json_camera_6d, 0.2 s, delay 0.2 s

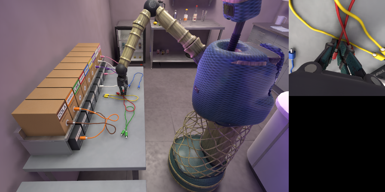R -175 -35 1295, -3 69 72, -99 7 -12, 15. Base. Camera 1637, 1 -79 -61
{"arm": {"position": [-0.175, -0.035, 1.295], "rotation": [0.133, 0.717, -0.684, -0.991, 0.072, -0.116], "gripper": 0.015}, "base": [0.000, 0.000, 0.000]}

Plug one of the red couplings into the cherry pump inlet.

{"arm": {"position": [-0.174, -0.066, 1.275], "rotation": [0.158, 0.715, -0.681, -0.987, 0.089, -0.136], "gripper": 0.000}, "base": [0.000, 0.000, 0.000]}
